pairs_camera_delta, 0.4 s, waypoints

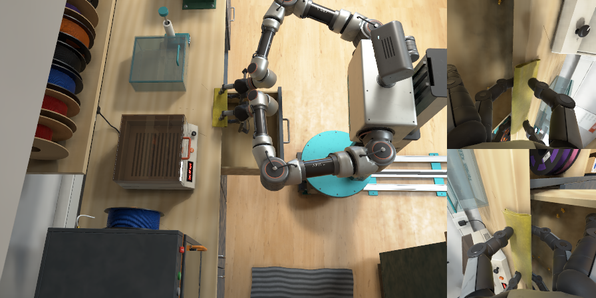R 6 -259 1623, -76 20 62, 65 28 70, 26, tips 0 -23 144, 23 101 130, 0 21 146, -23 102 130. L 5 -133 1575, -76 21 62, -65 -28 -71, 16, tips 0 20 143, 23 -102 130, 0 -13 144, -23 -100 131. Base. Camera 2313, -7 -35 -94

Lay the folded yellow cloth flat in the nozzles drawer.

R: position x=+0 y=+0 z=+0 grip=-1 thumb thumb_x=+0 thumb_y=+1 thumb_z=+1 index index_x=+0 index_y=+1 index_z=-1 middle middle_x=+0 middle_y=-1 middle_z=+1 ring ring_x=+0 ring_y=+0 ring_z=+0 | L: position x=+0 y=+0 z=+0 rotation rx=+0.0 ry=-0.1 rz=+0.0 grip=+10 thumb thumb_x=+0 thumb_y=+1 thumb_z=+2 index index_x=+0 index_y=-1 index_z=-1 middle middle_x=+0 middle_y=-7 middle_z=+3 ring ring_x=+0 ring_y=-3 ring_z=-2 | base forward=+0 left=+0 turn_left=+0.0
